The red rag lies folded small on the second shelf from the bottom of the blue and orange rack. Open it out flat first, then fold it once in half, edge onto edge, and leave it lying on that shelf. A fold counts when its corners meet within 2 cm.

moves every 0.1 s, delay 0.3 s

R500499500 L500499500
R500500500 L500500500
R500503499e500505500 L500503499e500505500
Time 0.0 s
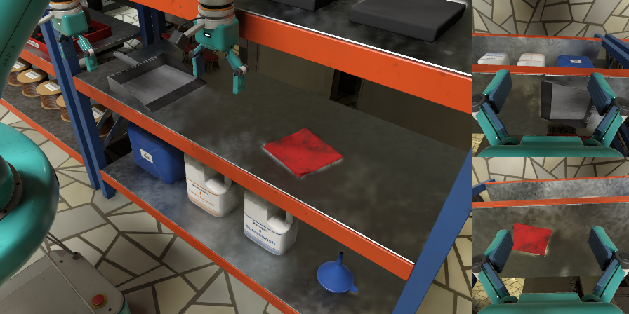C540 R498600431500600500422500563096e457518377 L410613477500600500422500563096e353512462

R499508499e500510499 L499508499e499510500
R499513500e500515500 L499513500e499515500
R500517500e500518500 L500517500e500519500
R500521500e501521500 L500521500e501521501
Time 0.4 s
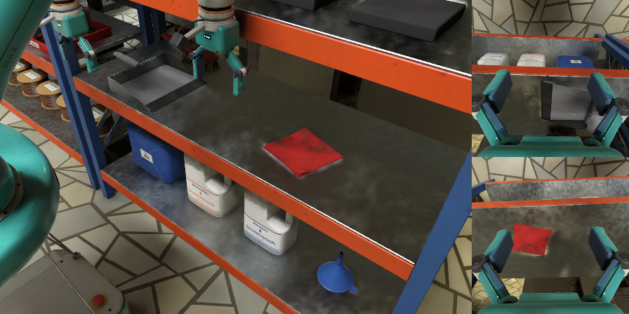C540 R499602431500600500422500563096e457519377 L410614477500600500422500563096e353513462

R500525499e501522501 L500525499e503522502
R500523500e501521501 L499523500e502521501
R500519500e500520500 L499519500e500520500
R499517499e500520500 L500518500e500520500
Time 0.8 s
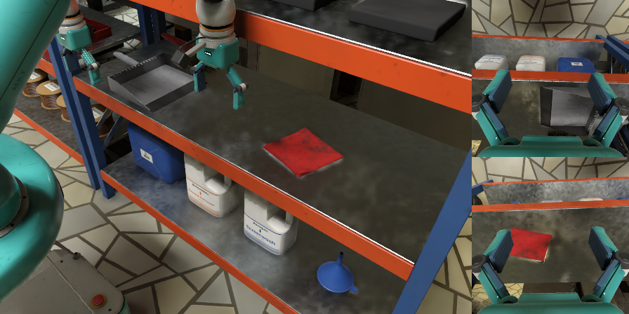C540 R498613431500600500422500563096e458529378 L410625477500600500422500563096e354523463

R499518499e500520500 L500519499e500521500
R500520500e500521500 L500520499e500521500
R500519500e500521500 L499519499e500521500
R499519499e500521500 L499519500e500521500
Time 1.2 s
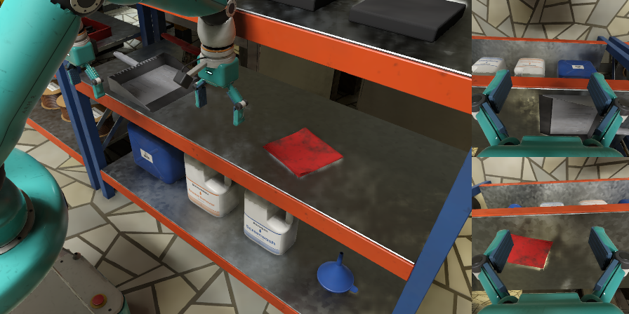C540 R498620431500600500422500563096e458535378 L410633477500600500422500563096e354530463

R499520499e500521500 L500520500e500521500
R500519500e500521500 L500519500e500521500
R500519500e500521500 L500519500e500521500
R499520500e500521500 L500520499e500521500
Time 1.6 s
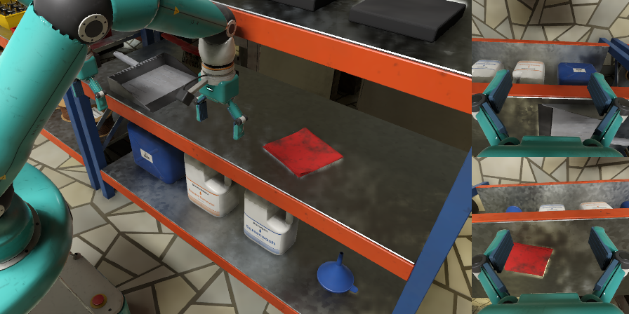C540 R498631431500600500422500563096e458547378 L410643477500600500422500563096e354542463

R500519500e500521500 L500519499e500521500
R500519500e500521500 L499519500e500520500
R500519499e500520500 L499519500e500520500
R499519499e500520500 L500519500e500520500
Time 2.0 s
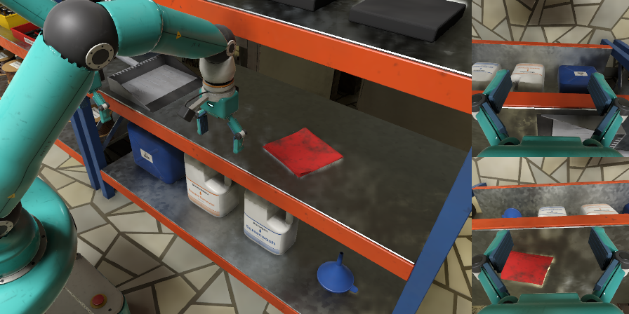C540 R498640431500600500422500563096e458556378 L410652477500600500422500563096e354551463

R500519500e500520500 L500519500e500521500
R500519500e500521500 L500519500e500521500
R500519500e500521500 L499519499e500521500
R499518499e500520500 L500518499e500520500
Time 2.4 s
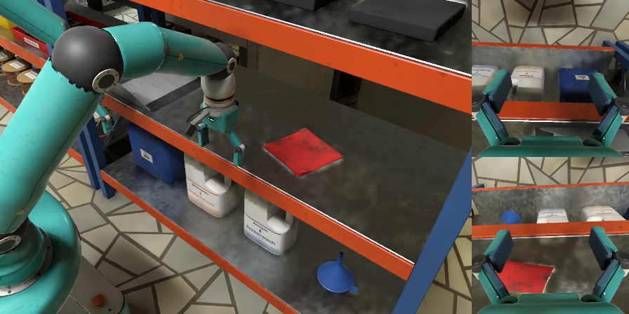C540 R498649431500600500422500563096e458565378 L410661477500600500422500563096e354560463

R499518500e500520500 L500518500e500520500
R500516500e499520500 L500516500e499520499
R500512500e499519499 L499513500e497518498
R500507499e499512499 L500507500e498512499
